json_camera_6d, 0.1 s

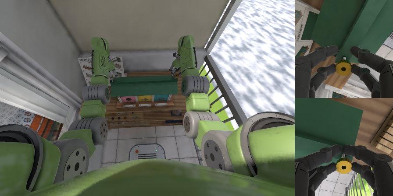R 230 -199 802, 0 50 86, 93 -31 18, 0, tips 18 -11 142, 18 5 140, -18 19 146, -18 -20 146. L -270 -176 780, 0 50 87, 48 76 -44, 19, tips 19 18 147, 18 -17 146, -18 -19 147, -18 19 147. Base. Camera 888, 0 -50 -87
{"right": {"position": [0.230, -0.199, 0.802], "rotation": [-0.357, -0.808, 0.470, 0.934, -0.307, 0.182], "gripper": 0.000, "thumb": [0.018, -0.011, 0.142], "index": [0.018, 0.005, 0.140], "middle": [-0.018, 0.019, 0.146], "ring": [-0.018, -0.020, 0.146]}, "left": {"position": [-0.270, -0.176, 0.780], "rotation": [0.877, -0.418, 0.239, 0.481, 0.759, -0.440], "gripper": 0.019, "thumb": [0.019, 0.018, 0.147], "index": [0.018, -0.017, 0.146], "middle": [-0.018, -0.019, 0.147], "ring": [-0.018, 0.019, 0.147]}, "base": [0.000, 0.000, 0.000]}

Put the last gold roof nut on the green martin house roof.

{"right": {"position": [0.230, -0.200, 0.802], "rotation": [-0.357, -0.807, 0.470, 0.934, -0.307, 0.182], "gripper": 0.002, "thumb": [0.018, -0.011, 0.143], "index": [0.018, 0.007, 0.142], "middle": [-0.018, 0.004, 0.141], "ring": [-0.018, -0.005, 0.141]}, "left": {"position": [-0.269, -0.176, 0.779], "rotation": [0.878, -0.417, 0.237, 0.480, 0.760, -0.438], "gripper": 0.019, "thumb": [0.019, 0.018, 0.146], "index": [0.018, -0.017, 0.146], "middle": [-0.018, 0.017, 0.127], "ring": [-0.018, -0.017, 0.127]}, "base": [0.000, 0.000, 0.000]}
